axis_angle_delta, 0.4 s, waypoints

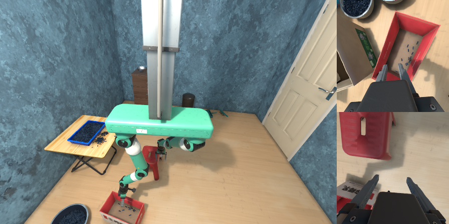R 336 10 389, 0 0 -100, 0 -100 0, 80. L -47 296 291, -21 11 -97, 96 20 -18, 30. Base. Camera -597 -42 1587, 84 0 -55, 4 -100 5

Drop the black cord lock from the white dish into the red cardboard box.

right position: 0.0 0.1 0.0; rotation: 0.71 0.70 -0.01 0.1
left position: 0.0 0.0 0.4; rotation: 0.73 0.54 0.43 0.3
base: 0.0 0.0 0.0
